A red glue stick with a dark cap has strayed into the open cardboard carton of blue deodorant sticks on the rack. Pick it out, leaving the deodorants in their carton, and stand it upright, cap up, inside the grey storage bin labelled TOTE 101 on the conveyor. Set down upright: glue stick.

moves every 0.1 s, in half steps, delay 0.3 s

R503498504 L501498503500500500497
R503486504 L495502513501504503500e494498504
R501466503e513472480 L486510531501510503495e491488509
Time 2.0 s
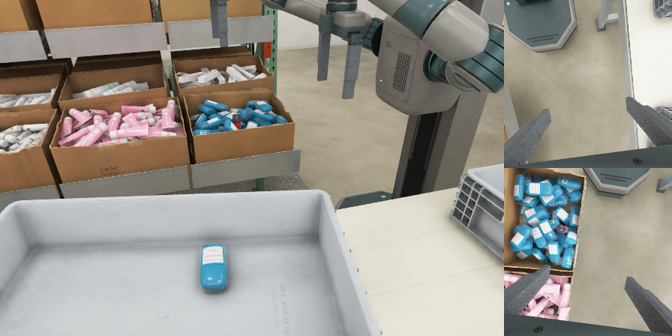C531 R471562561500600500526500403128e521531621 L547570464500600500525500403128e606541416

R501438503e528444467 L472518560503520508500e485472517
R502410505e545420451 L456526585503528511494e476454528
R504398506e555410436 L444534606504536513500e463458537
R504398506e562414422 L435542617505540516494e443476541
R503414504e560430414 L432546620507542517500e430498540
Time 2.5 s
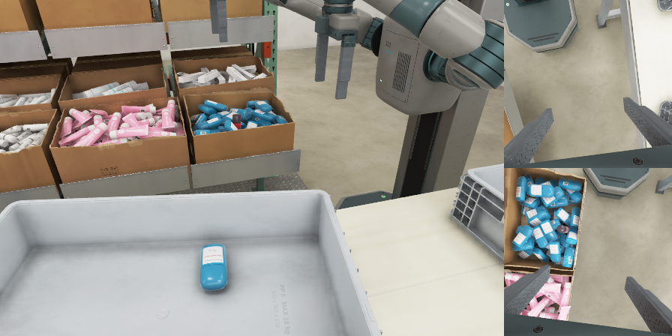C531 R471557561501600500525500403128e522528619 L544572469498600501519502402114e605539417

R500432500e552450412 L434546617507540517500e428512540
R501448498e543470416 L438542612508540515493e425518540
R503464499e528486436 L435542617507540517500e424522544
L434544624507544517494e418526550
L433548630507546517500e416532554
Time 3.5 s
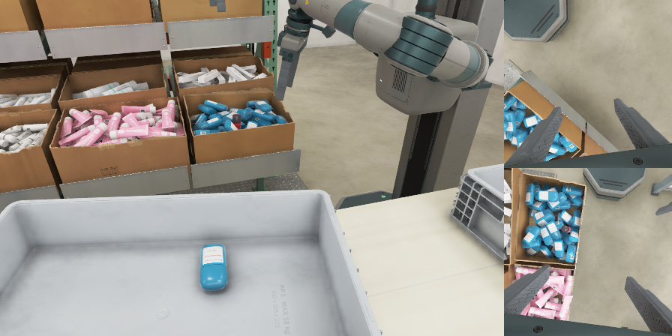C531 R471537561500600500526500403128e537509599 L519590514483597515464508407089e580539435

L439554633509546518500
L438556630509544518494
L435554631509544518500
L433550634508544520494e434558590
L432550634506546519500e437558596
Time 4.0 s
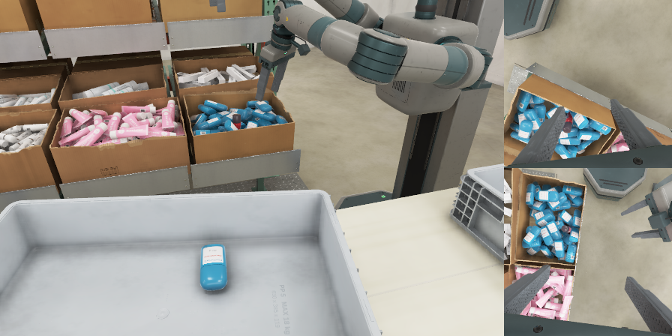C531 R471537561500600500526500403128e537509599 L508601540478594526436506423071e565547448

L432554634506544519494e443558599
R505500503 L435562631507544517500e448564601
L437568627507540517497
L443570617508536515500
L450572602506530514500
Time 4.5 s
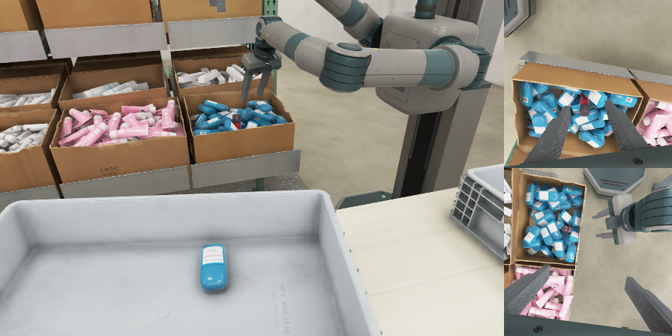C531 R471537561500600500526500403128e537509599 L495612565478590536416501446059e553558465

L461572581505522512500
L470568559503516508500
L478558538502508505500
L485544524501504503503
L493528514
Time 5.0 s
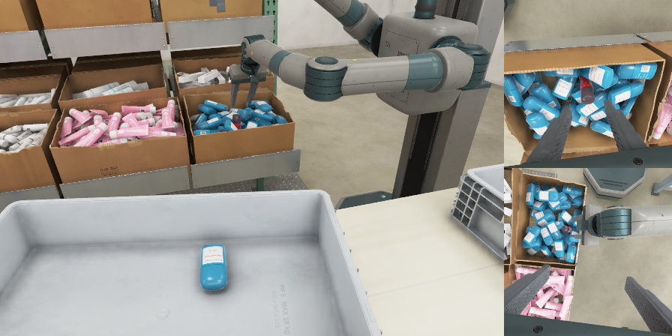C531 R470537561500600500526500403128e537509599 L485626586479587545406495466056e546570484

L497512505501500503495
hold
hold
hold
hold
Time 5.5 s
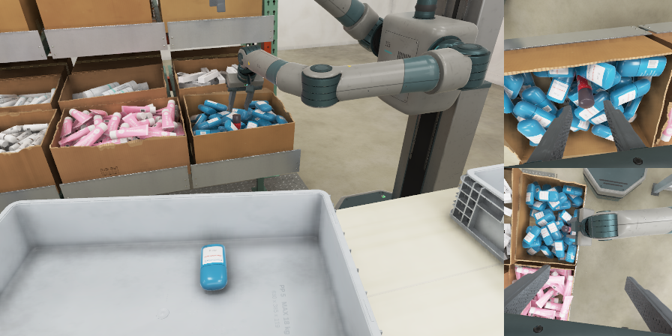C531 R470537561500600500526500403128e537509599 L482633591479586546405494469054e545577489

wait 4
L504496500
hold
hold
hold
L500514509501500498500e498508513
L498530517
L495546527502500496500
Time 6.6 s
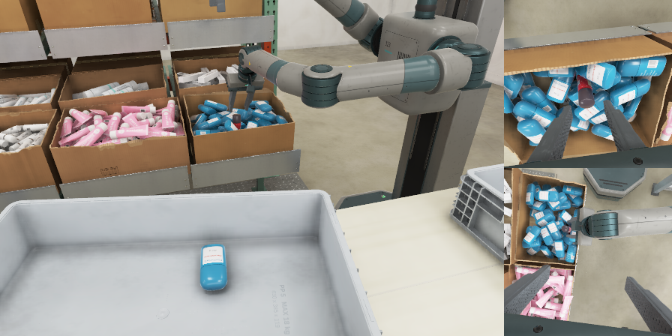C531 R470537561500600500526500403128e537509599 L483633591479586546405494469054e545577489

L494554533503500495500
L492556534
L492554534502500496500
L493544528502498496500
L494532521
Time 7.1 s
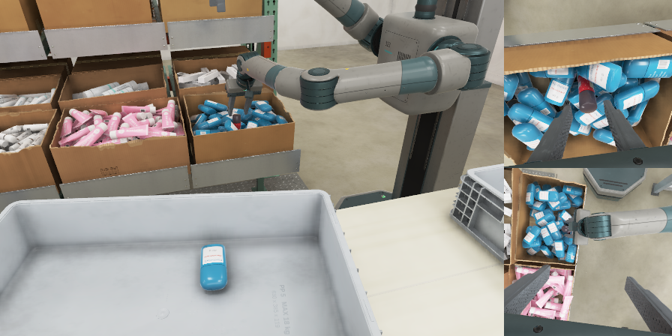C531 R470537561500600500526500403128e537509599 L482640595481586547405496469054e544580493

L496518512
L499508506500500500500
hold
L502498501500500500460
L503498499500500500460
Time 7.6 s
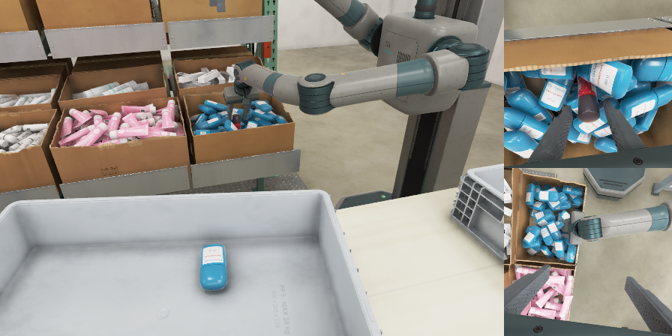C531 R470537561500600500526500403128e537509599 L480648599483586547405499468054e544586500

L503498499500500500460
L503498499500500500490
L503498499500500500490
L503498499500500500490
hold
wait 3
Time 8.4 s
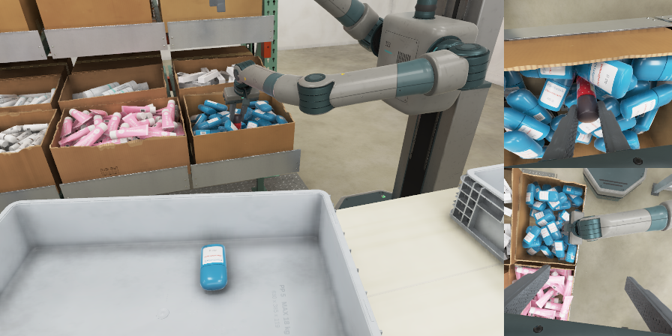C531 R470537561500600500526500403128e537509599 L480648600483586547405499468033e544586500

L503480499
L503458499
L502426501e495454502
L502404501
L504390502
L505384498500498500500
L505386473500490500500
L505394442502480501500e509434444
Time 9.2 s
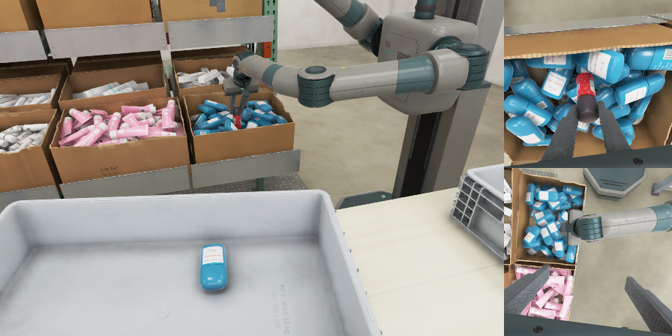C531 R470537561500600500525500403128e537509599 L480637600483586547405499468033e543581500

Re496504498 L506410404502468501500
L509428377502460501500
L512444358502456501500
L516454351502454501500
L518456345502452501500
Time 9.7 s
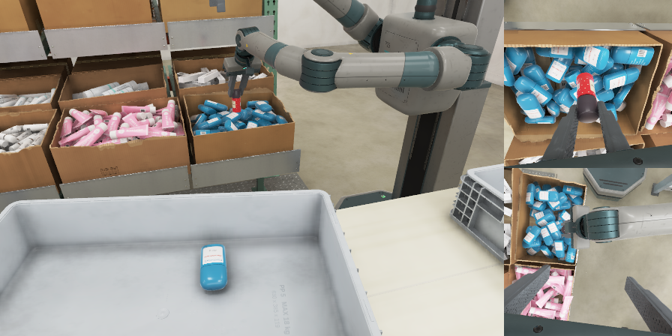C531 R470537561500600500526500403128e537510598 L480617591477586545410498457033e544567493

L522452347501452503500
L522450347501450503500e557464388
L522450347501450503500e564460393
L518452345502450501500e564464402
L519454344502452501500e565472408
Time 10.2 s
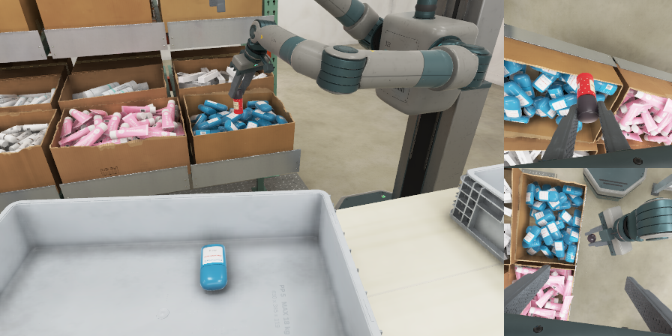C531 R470537561500600500526500403128e537509599 L483608562462585537427498431033e552559468

L517454345502452501500e567474413
L518456345502452501500e568476420
L517458349502450501500e566478428
L518460350501450503500e565480434
L517458349501450503500e565482439
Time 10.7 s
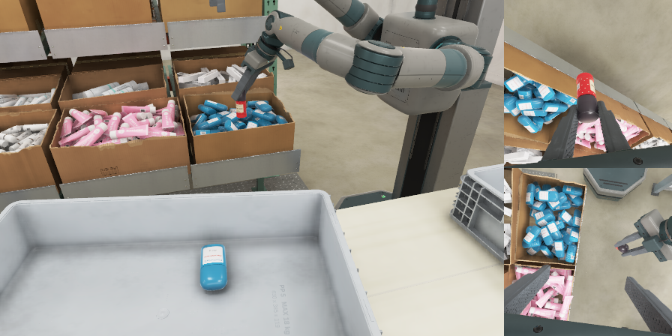C531 R470537561500600500526500403128e537509599 L486599532451584524454498411033e564553447

L517458349501452503500e565482443
L516456346501452503500
L518458347501452503500
L517460356501454503500
L519462370502458501500
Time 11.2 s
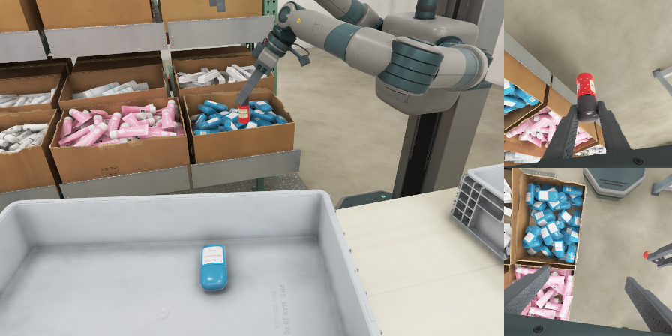C531 R471537561500600500525500403128e537509598 L488591502444583508485499401033e578548433

L515466395500466500500e540486475
L514472420500474500500
L510480449500482500500
hold
hold
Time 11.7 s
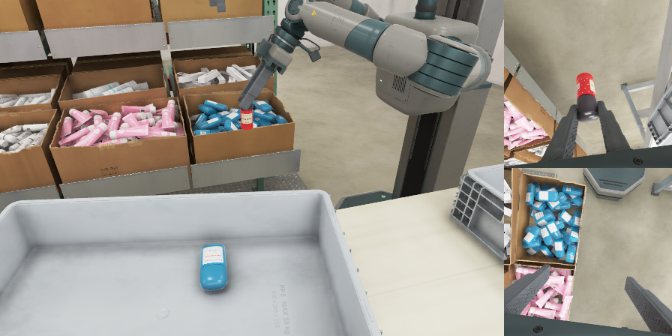C531 R471537561500600500526500403128e537510598 L491585476443582493513501401033e589546425

hold
hold
hold
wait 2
L502498505
hold
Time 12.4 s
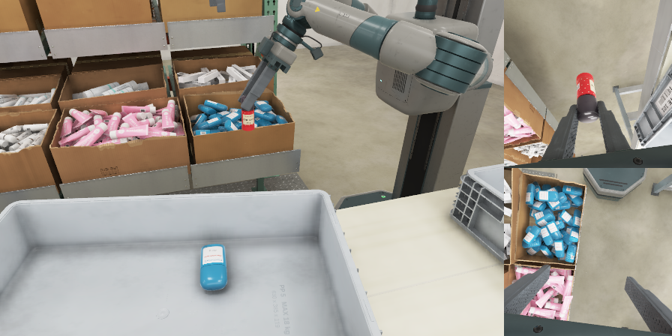C531 R471537561500600500526500403128e537510598 L491583471444582490519501402033e592545423

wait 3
L505492482499494502500
L509488455500486500500
L513480421500476500500
L518476395500466500500
L518474372500460500500
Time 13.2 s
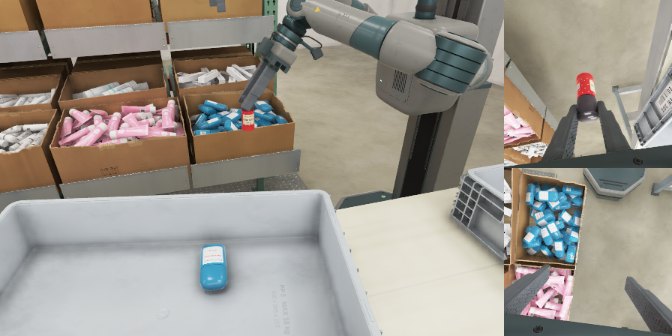C531 R471537561500600500526500403128e537509598 L492583470444582489520501402033e592545423

L520474355498456499500e533492483
L521474349498454499500
L524474348498456499500
L527472347498458499500
L525472346500464500500
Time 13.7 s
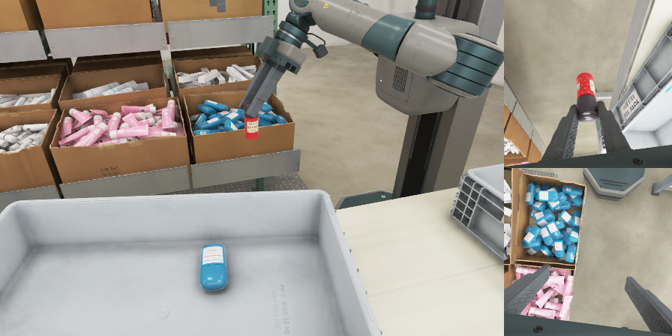C531 R471537561500600500526500403128e537509598 L494579447448582477542501409033e598545420

L524476344500468500500e524500488
L524480344500474500500e524502488
L526486345498480499500e524504488
L528490348497486501500e525510486
L526498352e523514485
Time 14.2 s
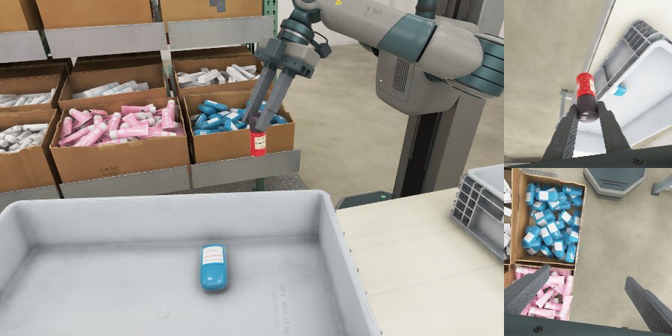C531 R471537561500600500526500403128e537510598 L498574417457583465564501423033e604544416

L525508355e521520486
L521532362e516526486
L518556372
L515584395
L512602419
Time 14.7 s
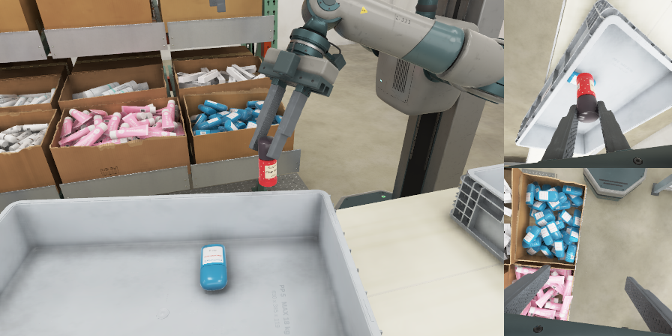C531 R471537561500600500526500403128e537509599 L502574387460583462570501428033e609546413

L508614446
L507616465
L503604477e505542491
L504588484
L503570490
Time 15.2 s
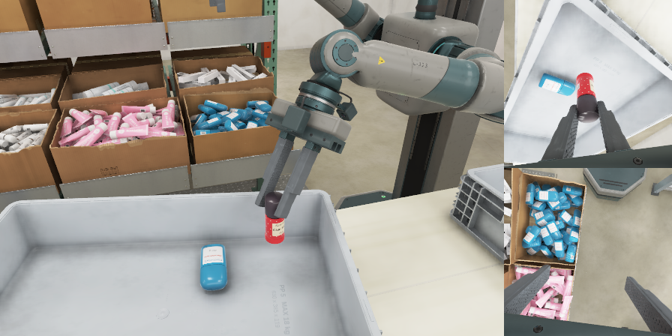C531 R471537561500600500526500403128e537509599 L504592369460583461570500428033e613554410

L505556496
L504544500
L504536502
L503522504
hold
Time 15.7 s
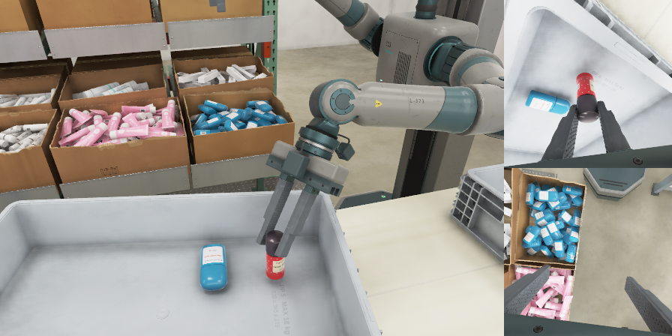C531 R471537561500600500526500403128e537509599 L504608366460583461570500428033e615561408

hold
hold
hold
L501502503501498498528
hold
L501500503
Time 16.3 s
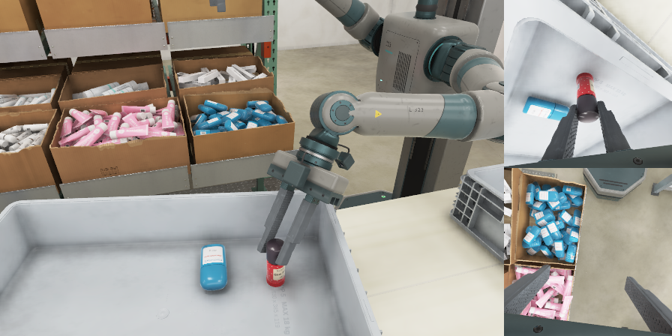C531 R471537561500600500526500403128e537509599 L505612366459582461570500428033e616563408

L501496503500500500500
L504486505
L509470505
L513446509
L517422515
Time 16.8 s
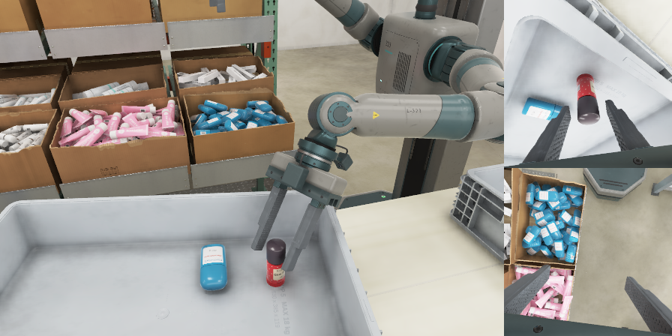C531 R471537561500600500526500403128e537509599 L504613366460583461570500429061e615563408

L521400524500500500510
L530386533e513456502
L543386544500500500522
L560390558
L569400567500500500523
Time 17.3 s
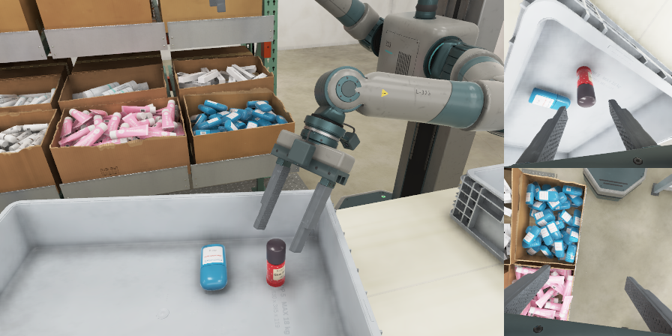C531 R471537561500600500526500403128e537509599 L507601368460583461570500429071e617560408

L574410570
L566424565500500500511
L555440555
L539458542501500498500
hold
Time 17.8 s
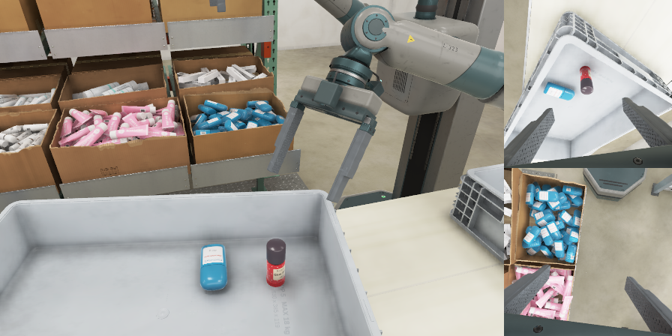C531 R471537561500600500525500403128e537510598 L518581379459582461570500429128e625553406

L512488513
hold
hold
hold
hold
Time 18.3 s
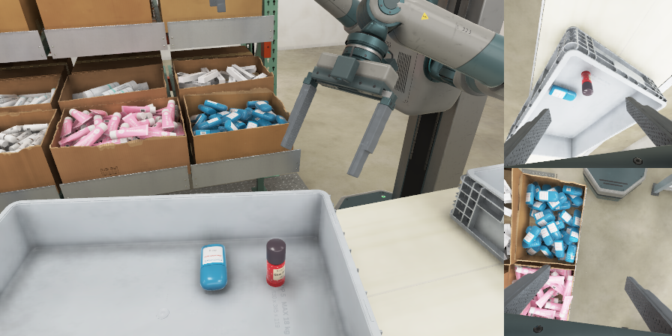C531 R471537561500600500525500403128e537510598 L525575384460583461570500429128e630552406

hold
hold
hold
hold
hold
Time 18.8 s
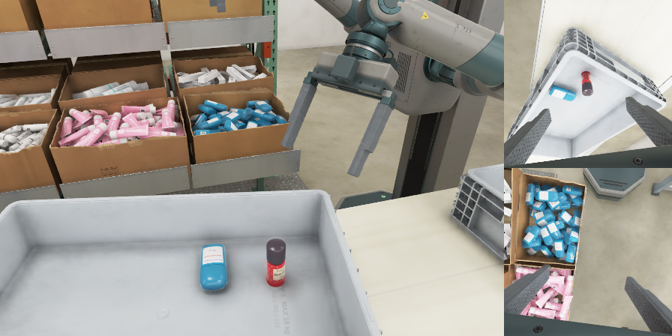C531 R471537561500600500526500403128e537510598 L525575385460583461570500429128e630552406

hold
hold
hold
hold
hold
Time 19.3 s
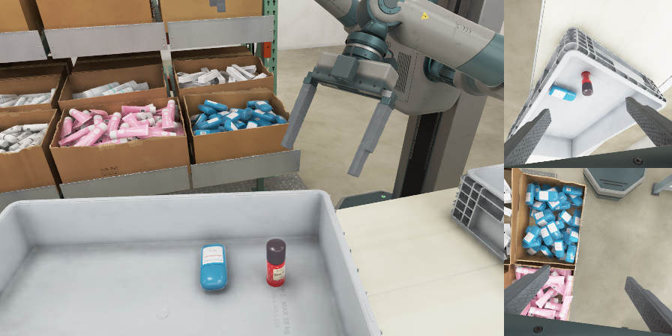C531 R471537561500600500526500403128e537510598 L525575385460583461570500429128e630552406

done
